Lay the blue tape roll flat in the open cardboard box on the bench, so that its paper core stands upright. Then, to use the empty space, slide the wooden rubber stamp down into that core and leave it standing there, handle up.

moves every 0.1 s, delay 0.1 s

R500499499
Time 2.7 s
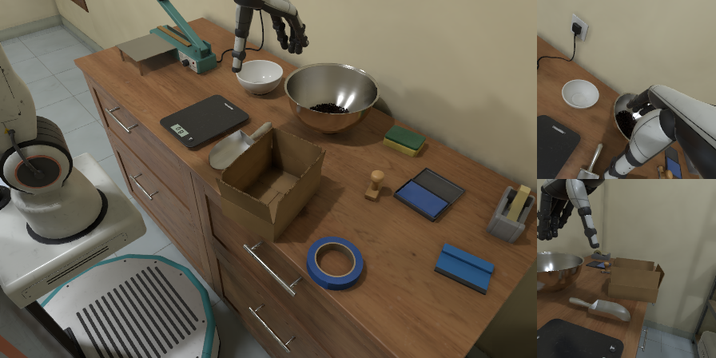C545 R496611467500600500575500566136t521485675i530648677m506649678r482650673l460647646e388531387

hold
Ri501500500m501500500r500485502l500497502
Ri503500500m502500500r501441491l502469509
Ri503500500m503500500r502417458l509424494
Rr503432425l510415454
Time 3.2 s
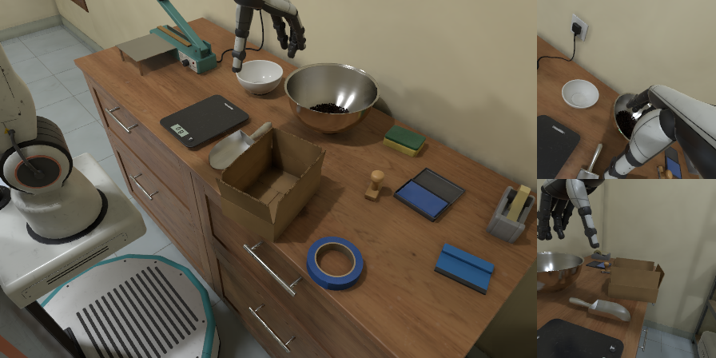C545 R496611467500600500575500566136t521485675i532648677m507649678r483605669l462624654e388531387

Rr502471436l506448436
Rr501495468l501487452
R499500500r501500493l500502483
Ri501498501r501500497l501502492
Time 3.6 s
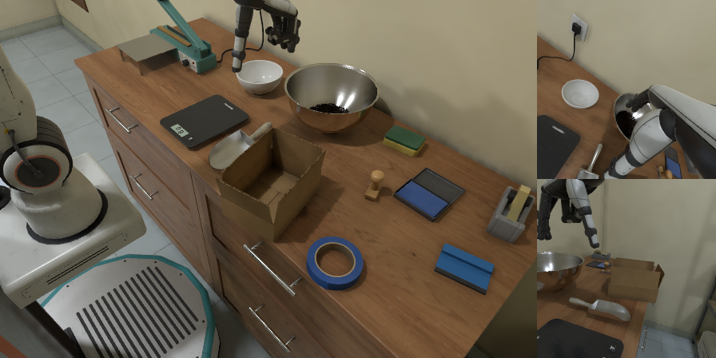C545 R496610467500600500575500566136t521484675i533648677m509649678r485557596l469554590e388531387

R502500493t500506501i501491501m500494500
R507500483500499499500t500511502i500486501m500488500
R512501470500498499500t500511501i500489500m500488500
R516503460500497499500t500512500i500490500m500488500
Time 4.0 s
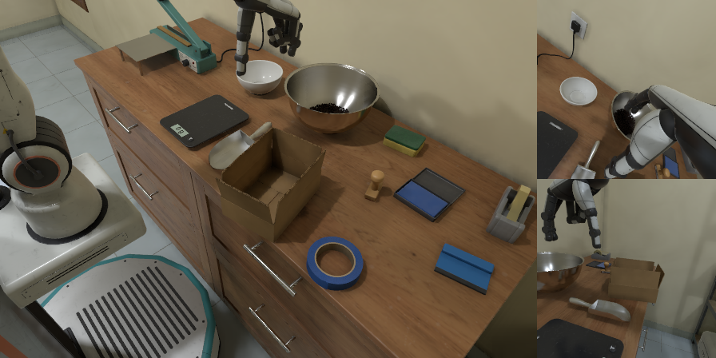C545 R498611463501600500574499567124t522493677i534636678m509640678r486557594l470555585e387531387

R519505453500496499500t500510500i500489500m500488500
R520505449500495498500t500511500i500489500m500488500
R521506447500494498500t500511500i500490500m500488500
R521507447500494498500t500510500i500489500m500488500
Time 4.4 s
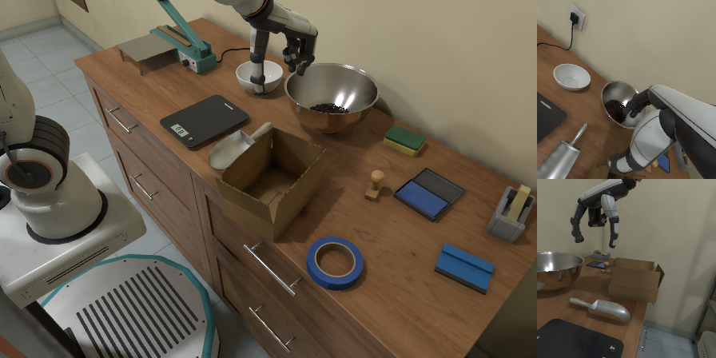C545 R507613439504600501568496573092t522509677i534621678m509623678r486557594l470555585e387531387

R521508448500494498500t500510500i500489500m500488500
R521509448499494497500t500510500i500489500m500488500
R521510449499494497500t500510500i500488500m500488500
R521512448500494498500t500510500i500487500m500488500
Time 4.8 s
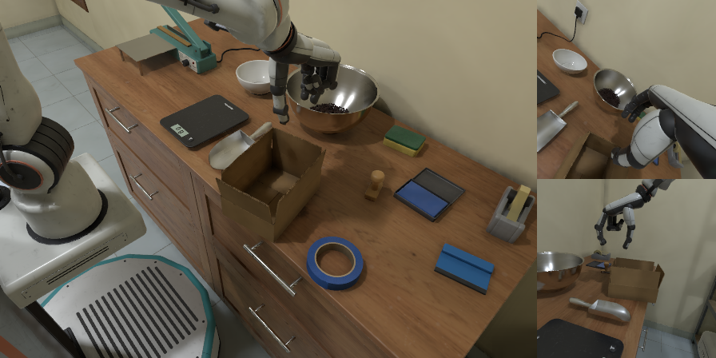C545 R516617419508600502562493578067t522520677i534608678m509609678r486557594l470555585e393532387

R520513449500494498500t500510500i500493500m500489500
R520514449499494497500t500510500i500494500m500495500
R520515449499494497500t500505500i500498500m500499500
R520518450500494498500t500509498i499492498m500494498r499501499l500500498
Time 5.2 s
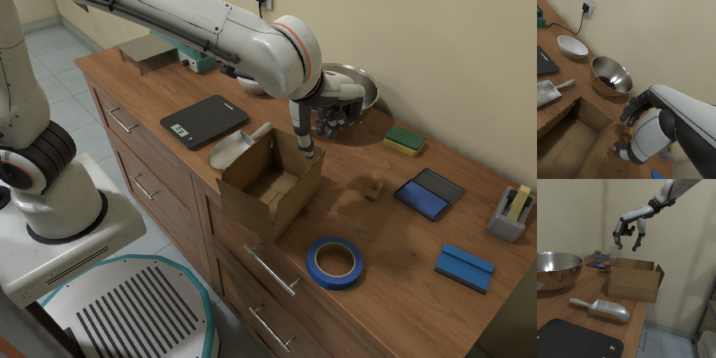C545 R525622396512599504554490584044t522532677i534597678m509597678r486557594l470555585e405533383

R520522451500494498500t500502500i500499500m500498500r499500500l501500500
R519526453500495498500t500504499i500498499m500498499l501500500
R516529460500496499500t501515496i500494498m500494498r500500497l500500498
R513533465499497499500t500501500i500501500m500501500r500500501l500500501
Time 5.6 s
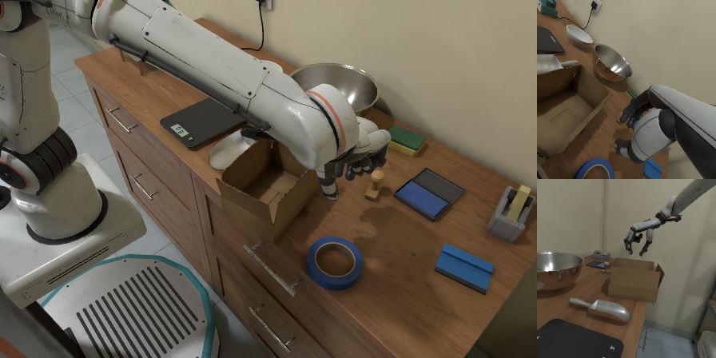C545 R534634373514599507545488588030t522541675i533591677m509593676r486557593l470555584e424541372

R509532476499498499500t500504500i500499500m500499500r500501500l500500499
R504526489t499493503i500505502m500504502r500500502l500500502
R501516497t500496501
R499506500
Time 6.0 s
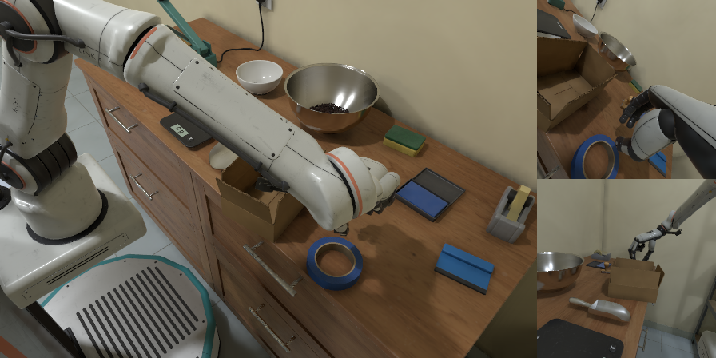C545 R537646366514599507543488589032t521541676i533593678m509594677r486557593l469555584e431546367

Rl501500500
hold
hold
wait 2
R499498501
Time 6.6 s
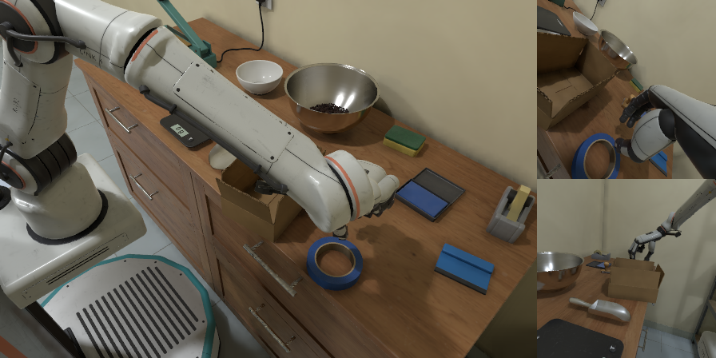C545 R537646366514599506543488589035t521538676i533595678m509595678r486557594l470555585e431546367

R498498501
R498498501
hold
hold
R499501501
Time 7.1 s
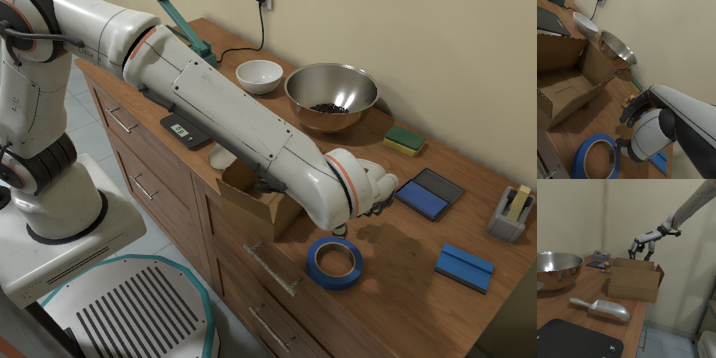C545 R537646366515599506543488589035t521538676i533595678m509595678r486557594l470555585e430546367

R499510500
R498520499500499499500
R498529498
R499532500
